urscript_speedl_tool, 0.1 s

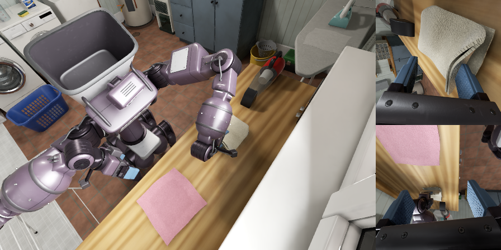R -286 600 248, 40 90 15, -72 22 66, 92. L 74 742 425, 51 58 63, -38 81 -44, 67. Camera 820, -9 82 56, 99 11 0

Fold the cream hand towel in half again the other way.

speedl(in_tool([0.004, 0.001, -0.002, 0.00, 0.00, 0.00]), a=5) # right
rq_move(5) # right
speedl(in_tool([-0.001, -0.016, 0.036, 0.00, 0.00, 0.00]), a=5) # left
rq_move(73) # left
